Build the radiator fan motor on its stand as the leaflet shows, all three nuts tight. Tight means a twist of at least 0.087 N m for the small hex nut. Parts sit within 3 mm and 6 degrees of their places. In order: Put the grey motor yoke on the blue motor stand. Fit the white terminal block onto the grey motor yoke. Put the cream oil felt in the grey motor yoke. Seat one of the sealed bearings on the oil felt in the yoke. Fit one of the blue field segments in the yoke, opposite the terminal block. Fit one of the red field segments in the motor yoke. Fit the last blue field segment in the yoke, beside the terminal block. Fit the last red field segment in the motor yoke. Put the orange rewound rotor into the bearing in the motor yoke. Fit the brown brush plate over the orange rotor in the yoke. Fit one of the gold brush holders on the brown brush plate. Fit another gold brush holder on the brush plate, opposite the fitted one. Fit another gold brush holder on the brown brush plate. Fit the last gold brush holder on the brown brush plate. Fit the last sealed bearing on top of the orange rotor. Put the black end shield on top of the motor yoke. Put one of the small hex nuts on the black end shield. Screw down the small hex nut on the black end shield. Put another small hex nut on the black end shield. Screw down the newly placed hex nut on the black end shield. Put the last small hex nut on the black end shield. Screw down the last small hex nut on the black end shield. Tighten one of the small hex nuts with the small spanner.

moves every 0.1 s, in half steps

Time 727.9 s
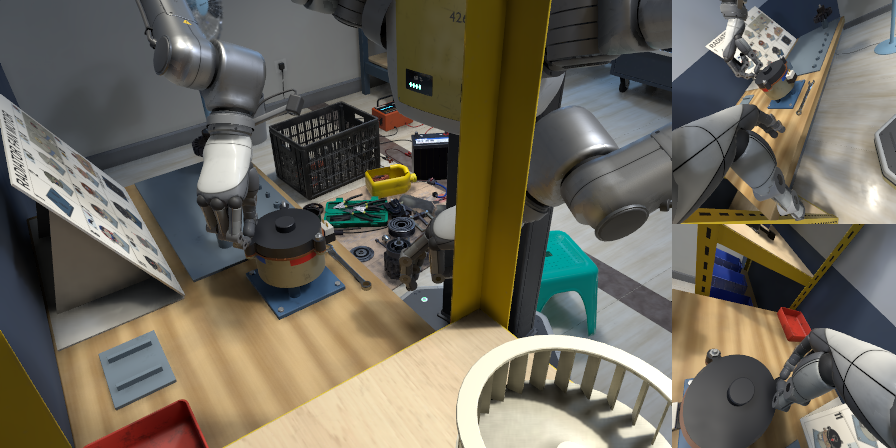C534 R463612409500600501477501403000t518541623i519560624m507547573r489545565e430525504 L536622391501600500598500478104t509510633i526388634m507388635r489457571e634531374

R501498504500530500500t501505498
R503498503500530500500t501506498i501494497m500500499r500501499
R503498503500532500500i501495497r500501498
R503498503500532502500i501494497m500500498
R503500503500532502500t501506498r500500498
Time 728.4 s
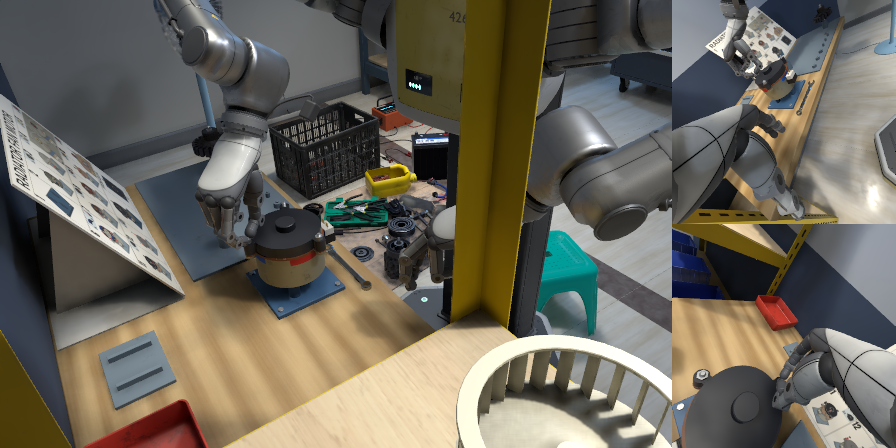C534 R463612409500600501449501414000t518542623i519560624m507547572r489546564e434522499 L535622391501600500598500478104t509510633i526388634m507388635r489457571e634531374

R501500504500534500500t501507498i501493497m500501498
R501500504500534500500t501507498m500501498r500501498
R501500504500534502500t501507498m500501498
R501500504500534502500t501506497m500500498r500501498
R501500504500536500500t501506497
